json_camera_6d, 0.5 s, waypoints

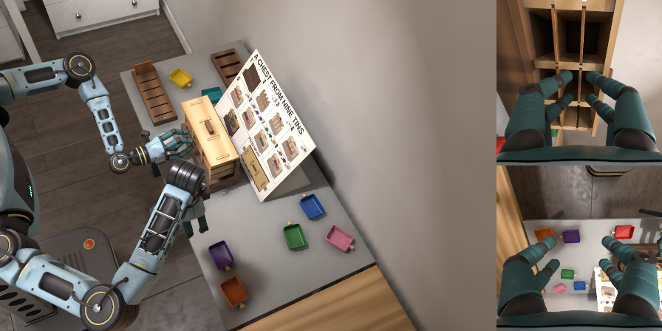R -150 137 1142, -8 50 86, -41 -80 43, 60, tips 19 -38 131, 19 38 131, -19 38 131, -19 -38 131. L -196 -80 1438, 89 -33 33, 10 -55 -83, 17, tips 19 17 131, 19 -17 131, -19 -17 131, -19 17 131. Base. Camera 1352, 8 -51 -86
{"right": {"position": [-0.150, 0.137, 1.142], "rotation": [-0.907, 0.319, -0.276, -0.413, -0.803, 0.429], "gripper": 0.060, "thumb": [0.019, -0.038, 0.131], "index": [0.019, 0.038, 0.131], "middle": [-0.019, 0.038, 0.131], "ring": [-0.019, -0.038, 0.131]}, "left": {"position": [-0.196, -0.080, 1.438], "rotation": [-0.454, -0.768, 0.451, 0.100, -0.547, -0.831], "gripper": 0.017, "thumb": [0.019, 0.017, 0.131], "index": [0.019, -0.017, 0.131], "middle": [-0.019, -0.017, 0.131], "ring": [-0.019, 0.017, 0.131]}, "base": [0.000, 0.000, 0.000]}

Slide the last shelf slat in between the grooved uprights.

{"right": {"position": [-0.150, 0.136, 1.142], "rotation": [-0.907, 0.319, -0.276, -0.414, -0.802, 0.431], "gripper": 0.060, "thumb": [0.019, -0.038, 0.131], "index": [0.019, 0.038, 0.131], "middle": [-0.019, 0.038, 0.131], "ring": [-0.019, -0.038, 0.131]}, "left": {"position": [-0.272, -0.178, 1.499], "rotation": [-0.789, -0.374, 0.487, 0.148, -0.886, -0.440], "gripper": 0.017, "thumb": [0.019, 0.017, 0.132], "index": [0.019, -0.017, 0.131], "middle": [-0.019, -0.017, 0.131], "ring": [-0.019, 0.016, 0.131]}, "base": [0.000, 0.000, 0.000]}
